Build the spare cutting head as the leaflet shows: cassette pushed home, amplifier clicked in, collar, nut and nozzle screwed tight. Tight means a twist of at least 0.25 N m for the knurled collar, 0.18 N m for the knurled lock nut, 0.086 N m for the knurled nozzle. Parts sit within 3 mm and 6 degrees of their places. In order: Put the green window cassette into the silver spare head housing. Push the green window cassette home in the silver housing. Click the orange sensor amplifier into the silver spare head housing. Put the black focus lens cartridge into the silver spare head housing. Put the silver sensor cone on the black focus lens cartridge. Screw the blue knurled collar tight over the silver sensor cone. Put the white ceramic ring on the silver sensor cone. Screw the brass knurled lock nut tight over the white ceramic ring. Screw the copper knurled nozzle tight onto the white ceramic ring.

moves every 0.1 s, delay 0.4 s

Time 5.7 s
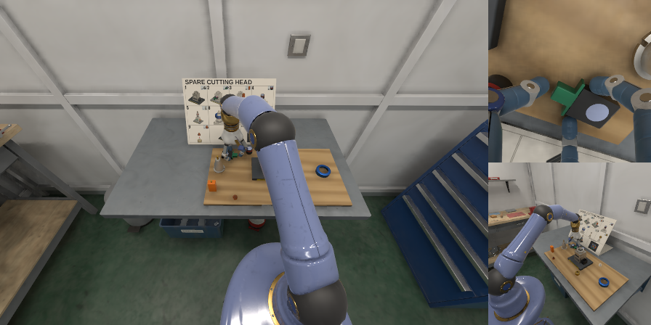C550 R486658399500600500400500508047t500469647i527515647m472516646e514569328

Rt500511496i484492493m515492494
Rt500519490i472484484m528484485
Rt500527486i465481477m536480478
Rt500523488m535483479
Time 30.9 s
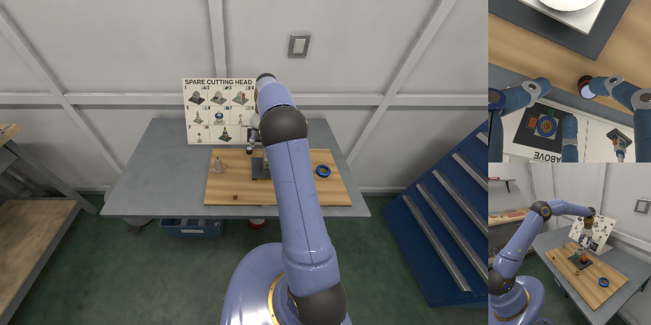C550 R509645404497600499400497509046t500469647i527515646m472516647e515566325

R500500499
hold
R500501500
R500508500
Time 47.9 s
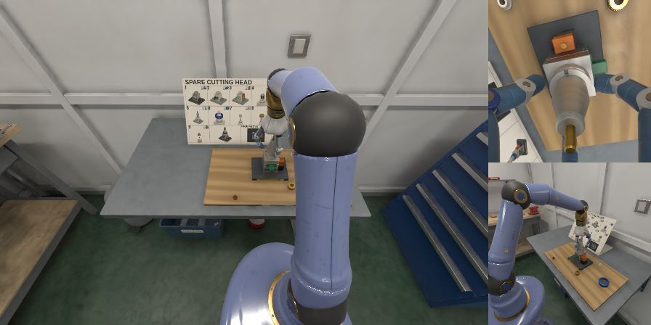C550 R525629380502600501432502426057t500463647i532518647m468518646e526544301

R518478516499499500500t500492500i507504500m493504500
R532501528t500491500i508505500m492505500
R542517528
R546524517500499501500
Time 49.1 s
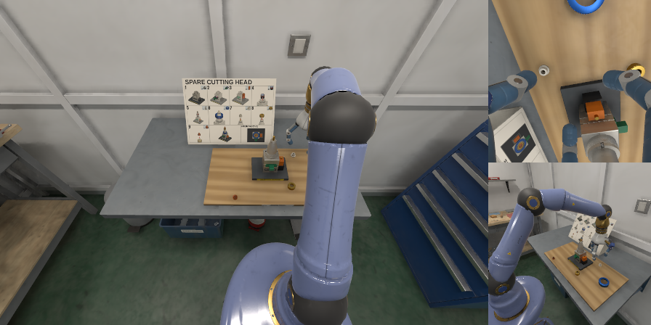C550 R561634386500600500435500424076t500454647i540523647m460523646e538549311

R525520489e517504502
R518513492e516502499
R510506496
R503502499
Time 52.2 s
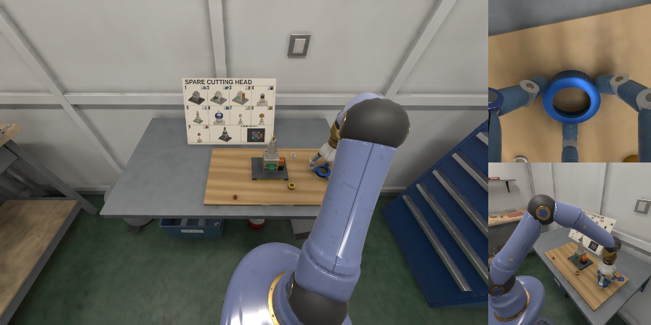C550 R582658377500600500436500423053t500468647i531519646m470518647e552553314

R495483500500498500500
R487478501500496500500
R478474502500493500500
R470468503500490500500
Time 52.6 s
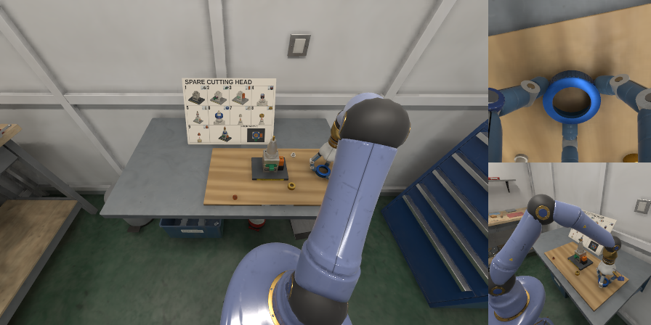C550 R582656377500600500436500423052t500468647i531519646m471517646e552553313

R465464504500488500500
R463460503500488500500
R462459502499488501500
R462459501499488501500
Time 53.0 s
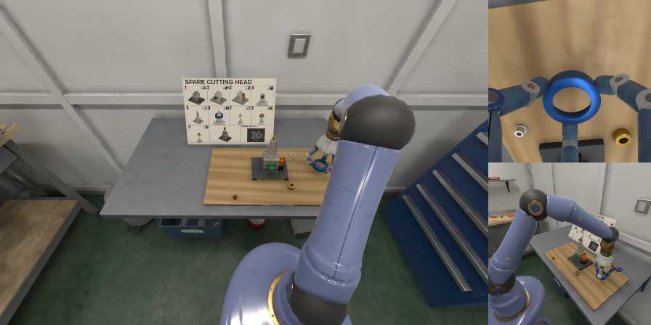C550 R573645377500600500444500417052t500468647i531519646m471517646e547548307

R462459502500487500500
R462459502500487500500
R462460503499488501500
R462462504499488501500
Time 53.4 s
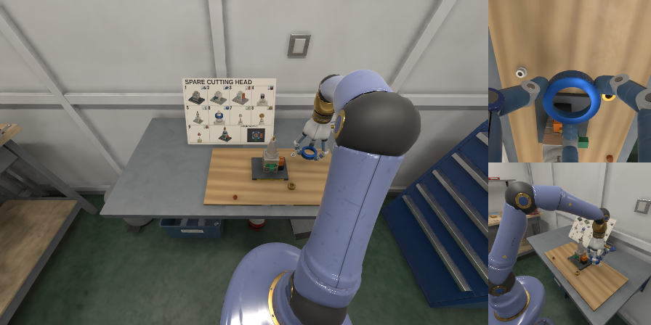C550 R556627378500600500460500408052t500468647i531519646m471517646e542544300

R462471504499488500500
R461485503500489500500
R467499503500491501500
R479509501500494501500
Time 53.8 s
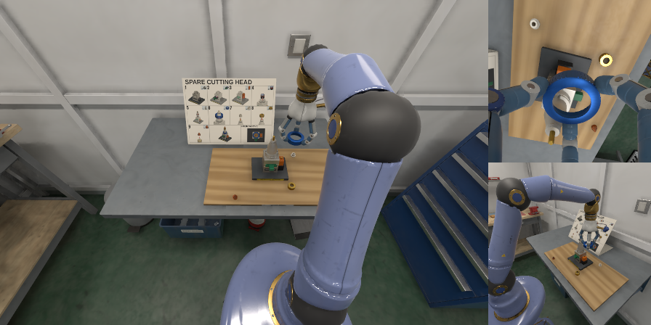C550 R540610379500600500478500402052t500468647i531519646m471517646e538542297

R490511500i486488495m513493495
hold
hold
hold
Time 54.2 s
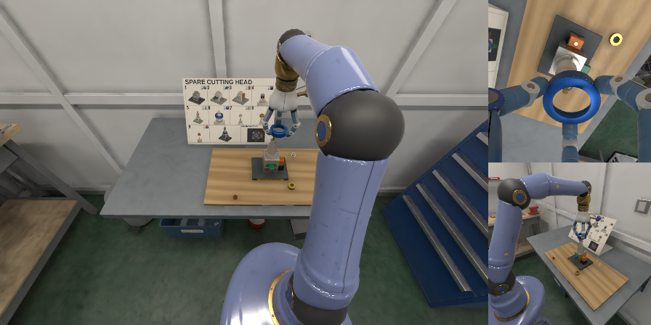C550 R526608380500600500491500400052t500468647i531519646m471517646e535542299

R499505501
R498512502
R499518502
R500522500
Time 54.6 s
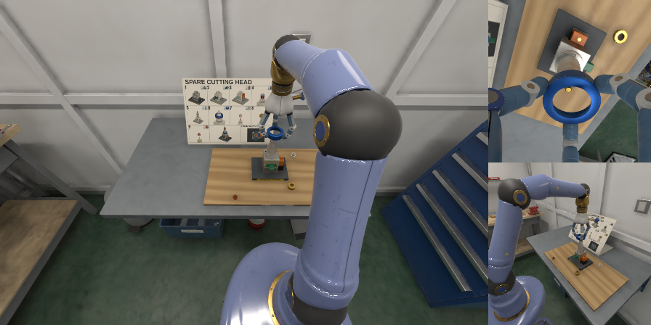C550 R525609380500600500492500400052t500468647i532518646m471518646e535542299

R500524500500500500500
R500524501
R501520501i485490495m512491496
R501516500
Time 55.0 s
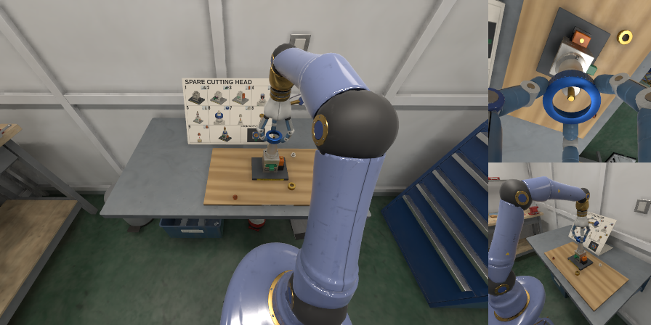C550 R525617380500600500492500400052t500468647i532518646m471518646e534543300

R500513499
R500512499
R500509499
R500507500
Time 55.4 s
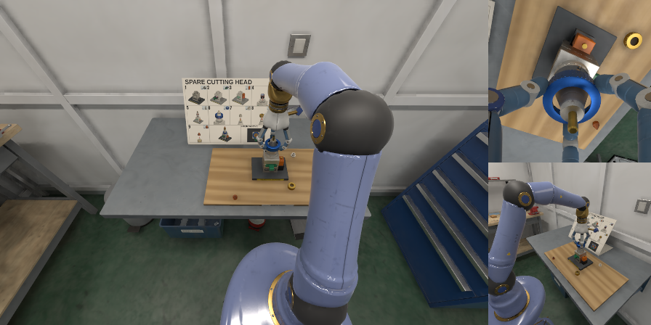C550 R525626381500600500492500400052t500468647i531518646m471518646e535544302

R500507500
R500507500
R500505500
R500504501
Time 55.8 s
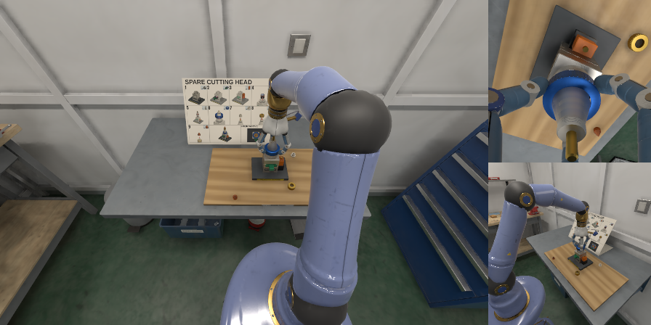C550 R525631381500600500492500400052t500468647i531518646m471517646e535544303

R500503501
R500502500
hold
hold
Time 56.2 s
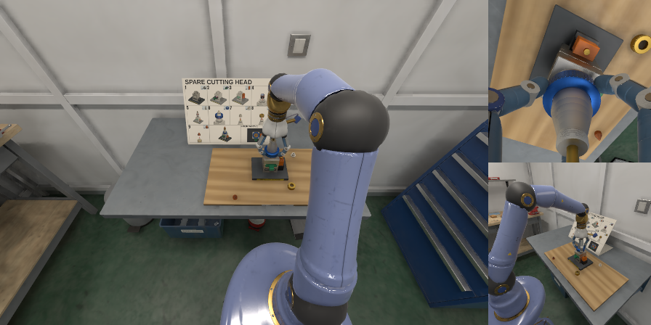C550 R525633381500600500492500400052t500468647i531518646m471517646e535545304

R500501500500525500500e493500500
R500500500500550500500
R500500500500559500500
R501500500500560501500
R501500500500560501500
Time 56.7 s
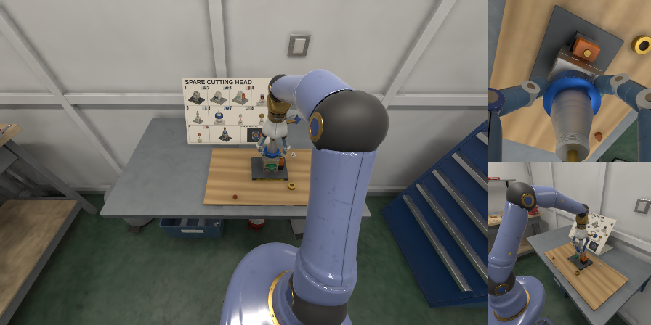C550 R525633381500600500487500401052t500468647i531519646m471518646e533545304

R500500499500560500500
R500500499499560500500
R500500499499559500500
R500500499500559500500
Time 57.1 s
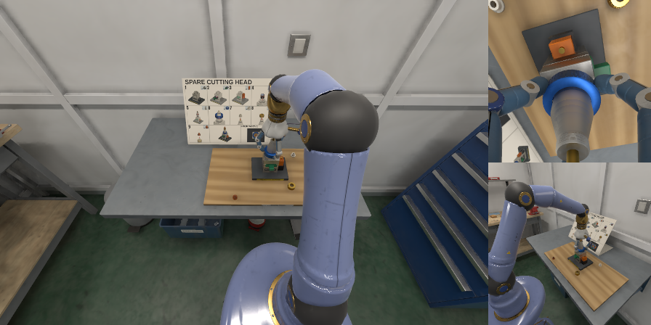C550 R525633381500600500415500447052t500467647i532518646m471518646e530545303

R500500499500560500500e488500498
R499500499500560500500
R499500499500560500500
R499500499500560500500t501513496i484490495m511492496
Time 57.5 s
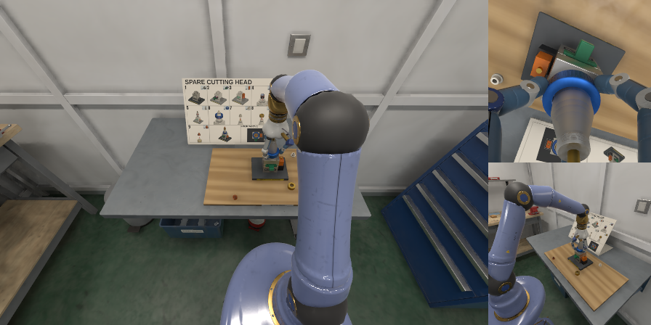C550 R526633380500600500406500533052t500467647i531518646m471517646e527545303

R498500499500559500500
R498500499500559500500
R498500499500559500500
R498500500500560500500t501513496i486489495
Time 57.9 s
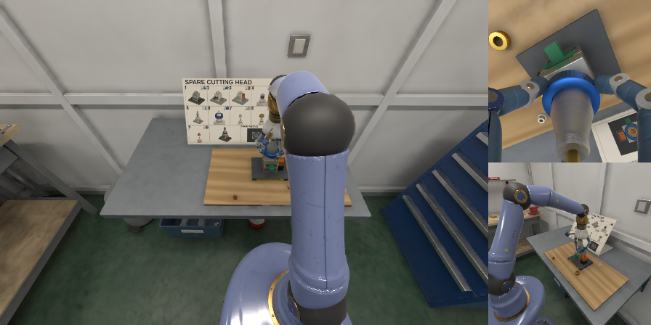C550 R525633380500600500467500595052t500467647i531518646m471517646e522545303

R498500500500560500500e486504500
R498500500500560500500
R499500500500560500500
R499500500500559500500
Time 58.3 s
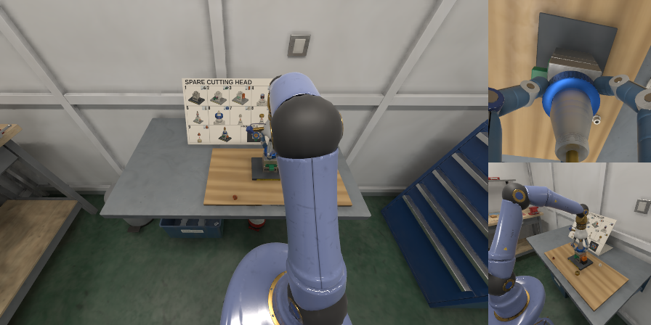C550 R525633379500600500553500585052t500468647i530519646m470517646e518546302

R499500501500559500500
R499501501500559500500
R499501501500560500500e481509503
R499500501500560500500
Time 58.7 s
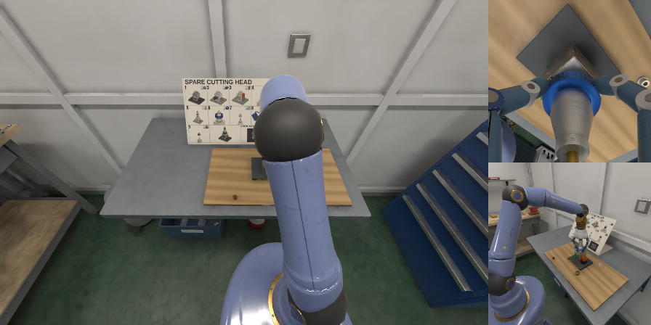C550 R524633380500600500599500510052t500468647i530519646m470517646e513548302

R499500501499556500500t501509498i489491497m509494498
R499501501499536500500t500503499i496497499m503498499
R499501500500511500500t500499500i500501500m499500500
R500501500500480500500t500498500i500501500m498500500
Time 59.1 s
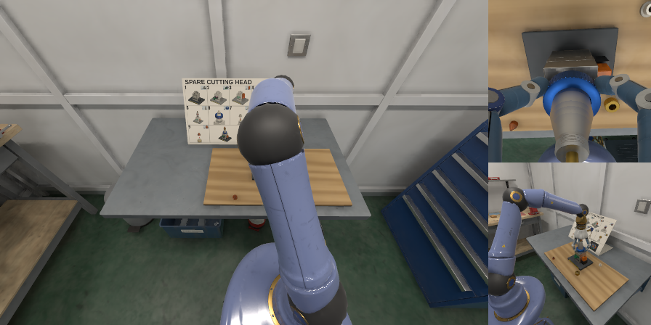C550 R524633380500600500570500429052t500468647i531519646m470518646e505551303

R500501500500456500500t500498500i500501500m497500500
R500500500500446500500t500497500i501500500m497501500
R500499500500444500500t500493500i504501500m495503500
R500499500500444500500t500492500i506502500m494503500
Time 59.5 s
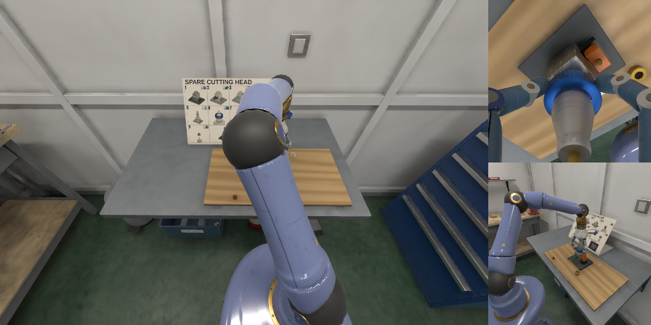C550 R524633381500600500546500411056t500467647i533521647m470518646e504552304

R501500500500445501500i504501500m496503500
R501500500500445501500i501500500m499501501
R501500500500444500500e510496499
R500500499500444500500i499499500
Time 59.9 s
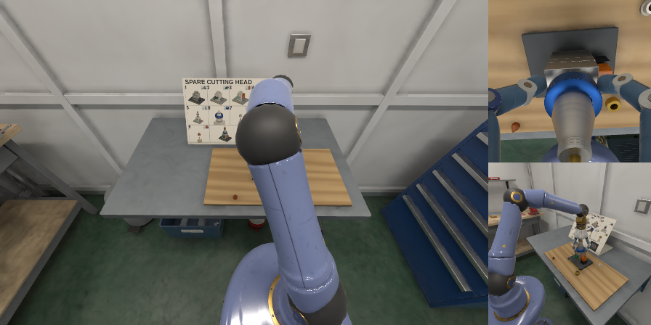C550 R524633381500600500593500464063t500462647i535521647m466520646e511549303

R500500499500445500500
R500499500500445501500
R500499500500445500500
R500500500500445500500
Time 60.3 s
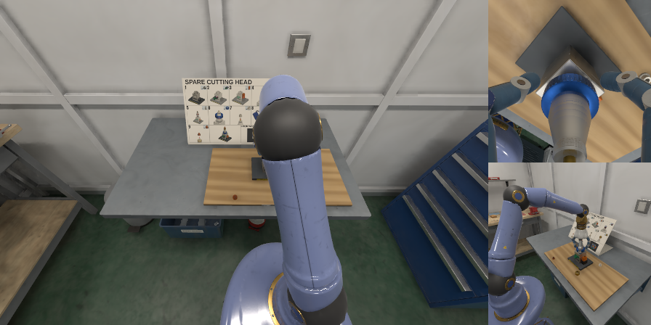C550 R524634380500600500589500545069t500458647i537522647m463522647e516547303

R501500500500445500500
R501500500500444500500
R500500500500444500500
R500500500500445500500
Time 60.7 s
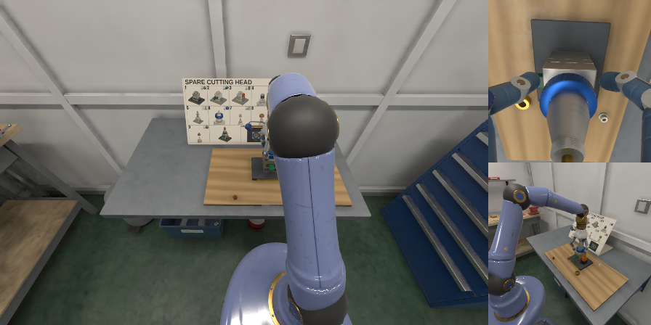C550 R524634380500600500526500596069t500458647i537521647m464521647e521546303

R500500500500445500500e505500501
R500500500500444500500
R500500500500445500500
R501500500500445500500
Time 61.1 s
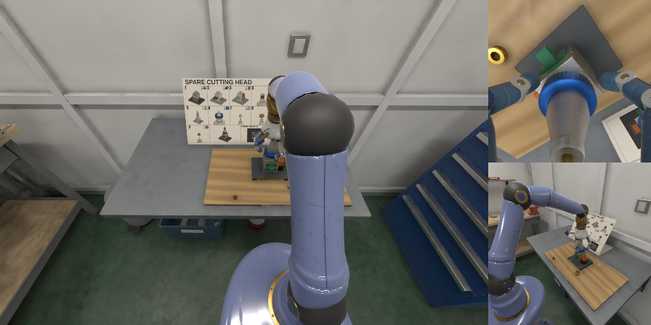C550 R525634380500600500437500578069t500458647i537521647m464521647e525545303

R500500500500445500500
R500500499500444500500
R500500499500444500500
R501500500500445500500
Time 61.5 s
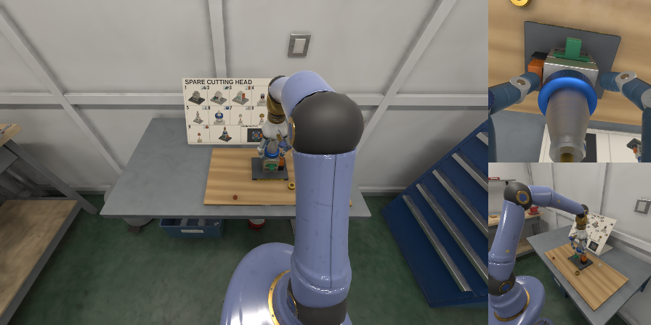C550 R525634380500600500401500516069t500458647i537521647m464521647e528545303

R500500500500445500500
R500500499500445500500
R500500499500448500500t500503500i497498500m503498500
R500500500500468500500t500509500i492496500m508495500
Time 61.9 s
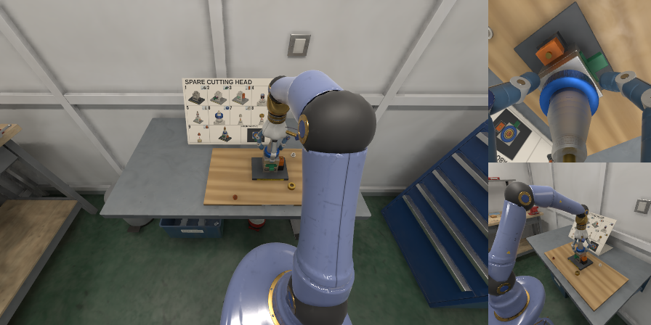C550 R525634380500600500422500437069t500458647i537521647m464521647e532545303

R500500500500489500500t500509500i492495500
Rt500504499i494497498m506496498
Rt500508498i490494497m510494497
Rt500512497i485491495m514492495
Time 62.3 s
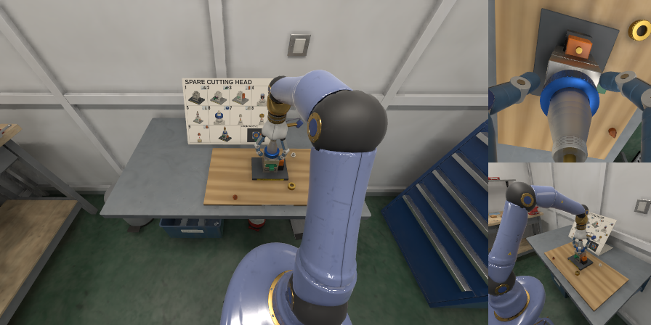C550 R525634380500600500491500400063t500460647i535520647m466520647e535545304

R500499500t500512497
Rm512493496
hold
hold
hold
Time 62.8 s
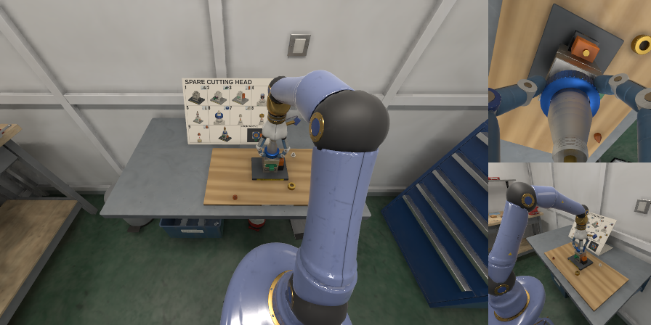C550 R525634380500600500492500400053t500465646i531518646m472517646e535545304

hold
R500498500
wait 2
R500498500500525500500t500512496i485490494m513492495e493499499
R499498500500550500500t500513496i484490494m514491495
R499498500500559500500
R500498500500559500500i483490494
R500498500500559500500
R500498500500560500500
R499498500500560500500
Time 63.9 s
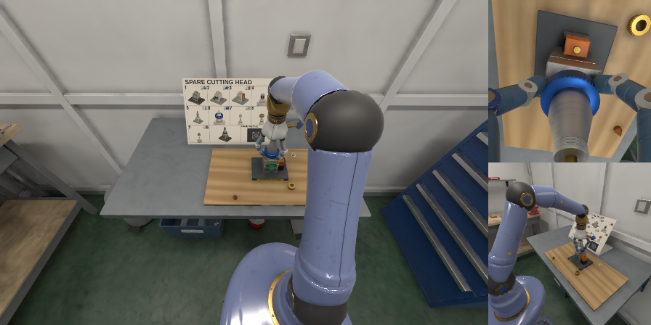C550 R525634380500600500447500415052t500465646i531517646m472516646e532545303

R499498499500560500500
R499498499500559500500
R499497499500559500500e489501500
R499498499500560500500
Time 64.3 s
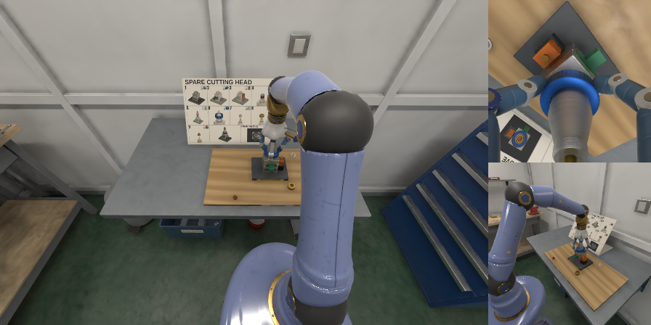C550 R525634380500600500401500489052t500465646i531517646m472516646e529545303

R499498499500560500500
R499498500500560501500
R498498500500560501500i486490494m516492494
R498498500500559500500
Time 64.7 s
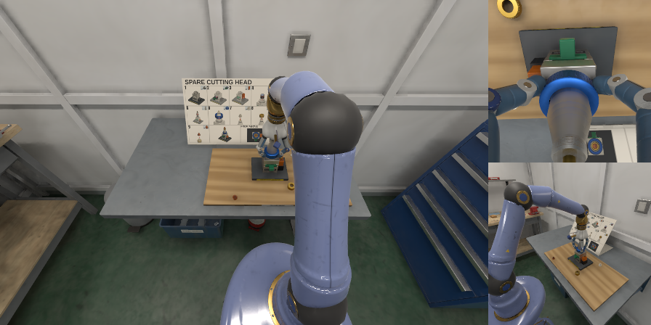C550 R525634380500600500429500571052t500464646i529517646m471515647e524545303

R498498500500559500500
R498498500500560500500e486503499
R498498500500560500500i487489495
R498498500500559500500
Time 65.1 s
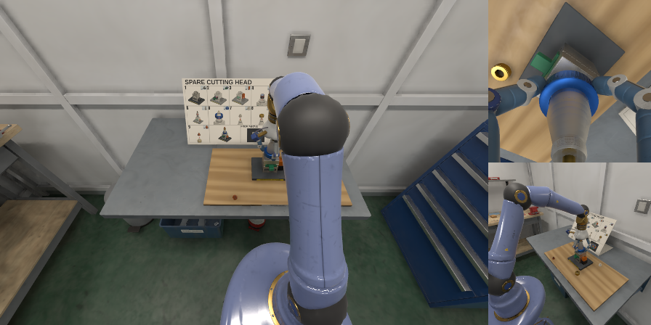C550 R525634380500600500522500597052t500465646i529517646m470515647e521546303

R498498500500559500500
R498498501501560500500
R498498501501560500500
R499498501500560500500e483507502
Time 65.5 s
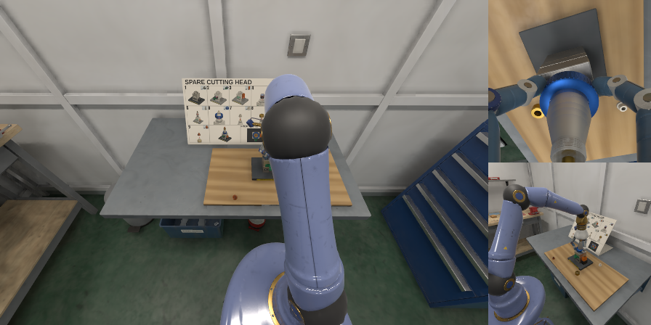C550 R525634380500600500585500553052t500465646i529518646m470516647e515548303

R499498501500559500500i486487494
R499498501500559500500
R500499501500556500500t500509497i489490496m512492496
R500499501500536500500t500503499i495497499m504497499
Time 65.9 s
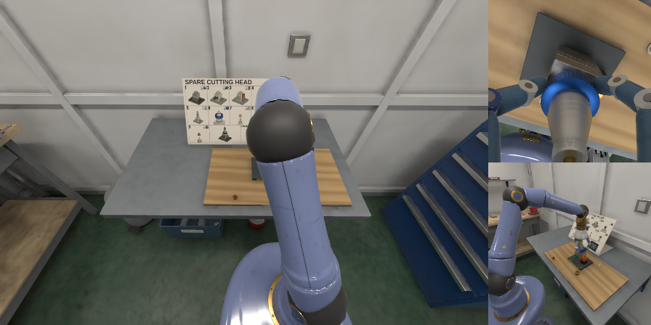C550 R525634380500600500594500466052t500466646i530518647m471517647e509550303

R500498501500511500500t500499500i500501500m499500500
R500498501500481500500t500499500i500501500m498500500
R500499501500456500500t500498500i501501500m498500500
R500500500501446500500t500497500i501500500m498501500
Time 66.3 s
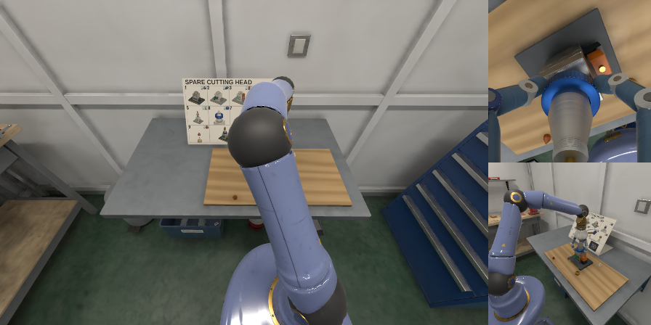C550 R525634380500600500539500408053t500466646i531517647m472518647e504553304

R501500500501444500500t500494500i504502500m495503500
R501500500500444500500t500494500i505502499m494504499
R500499500500444500500i504502499m495503499e511496500
R500500500500445500500m498501500
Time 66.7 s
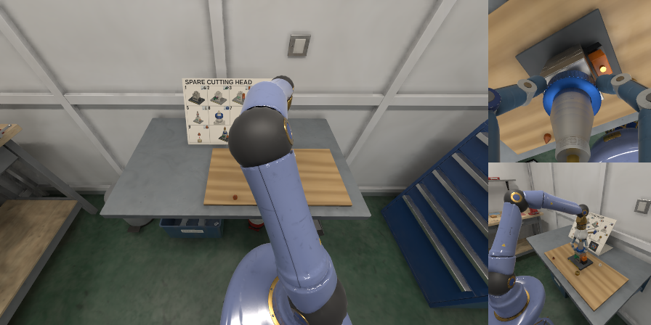C550 R525634380500600500570500429058t500464646i533520647m468519647e508550304

R500500500500445500500
R500500500500445500500
R500500500500445500500i500499500
R500499499500445500500
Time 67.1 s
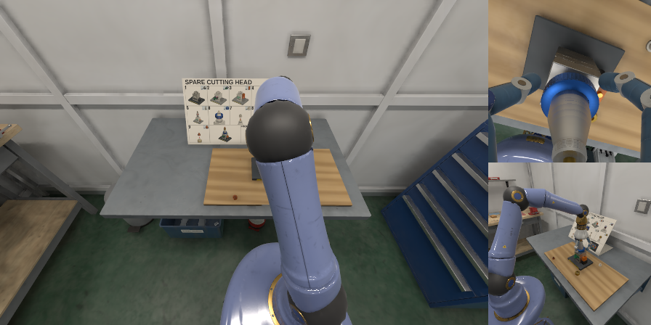C550 R525634380500600500600500505069t500458646i537522646m463522646e513548303

R500499499500444500500
R500500500500444500500
R500500500500445500500
R500500500499445500500
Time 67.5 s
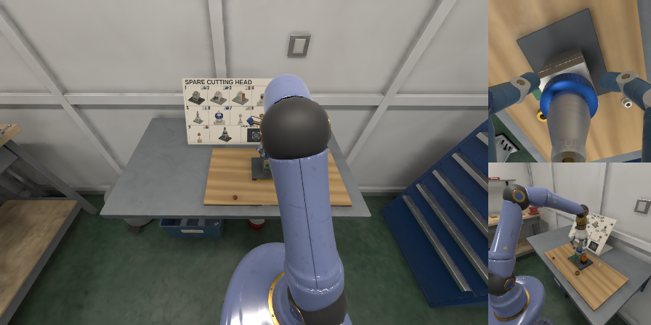C550 R525634380500600500564500577069t500458646i537521646m463522647e519546303

R499499499499445500500
R500499500500445500500e505499500
R500499500500444500500
R500500500500444500500
